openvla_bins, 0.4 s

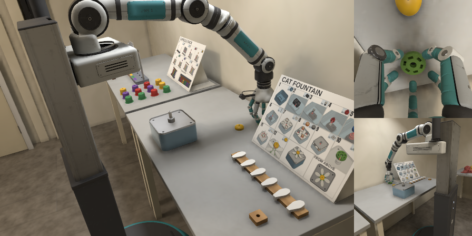R 401 -6 1325, 14 88 45, 76 -39 53, 68, tips 0 -43 146, 40 -13 146, 25 34 146, -25 34 146, -39 -13 146. Base. Camera 686, -14 -88 -45

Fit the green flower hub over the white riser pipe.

130 139 134 128 128 128 110 128 129 128 128 128 128 128 128 128 128 128 128 127 128 128 128 128 128
